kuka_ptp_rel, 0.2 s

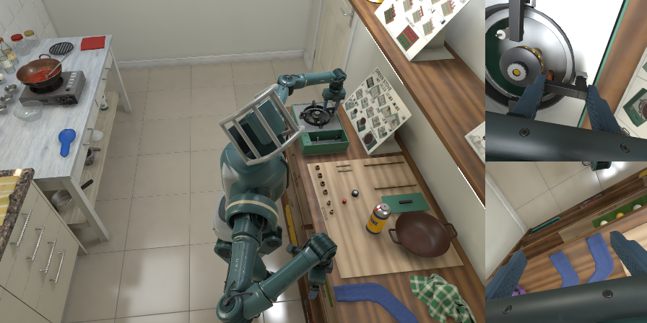R joints 43 94 -14 130 -67 110 -138, 271 -366 297, 0 0 -100, 0 100 0, 110. L joints 104 83 -112 57 -84 86 78, 355 685 136, -3 -2 -100, 97 26 -3, 52. Torso joints 432. Base. Camera 139 -852 1390, -12 65 -75, 99 16 -1

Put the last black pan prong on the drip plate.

R: PTP_REL {A1 0.02, A2 0.14, A3 -0.09, A4 0.00, A5 0.03, A6 -0.12, A7 -0.09}
L: PTP_REL {A1 -0.55, A2 -0.07, A3 -0.19, A4 -0.02, A5 0.37, A6 -0.64, A7 0.00}
L: GRIP(42.5)
